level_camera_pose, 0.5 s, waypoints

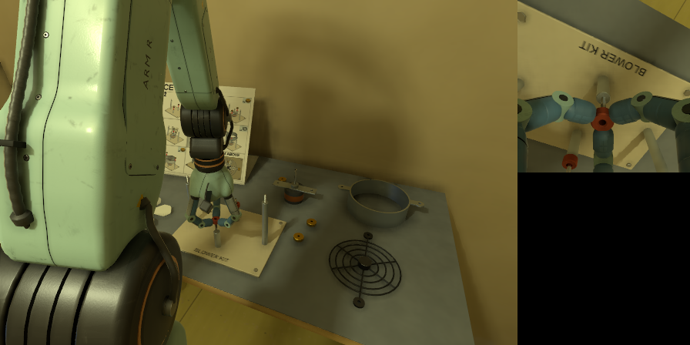R -99 447 504, 0 100 0, -88 0 47, 14, tips 0 -16 132, 12 7 132, -13 7 132. Base. Camera 526, 0 53 85, 100 0 0
R475612376500600500412500547014t500500500i500500500m500500500 B500500500

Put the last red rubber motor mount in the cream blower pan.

R475614376500600500412500547000t500503499i495497497m505498498
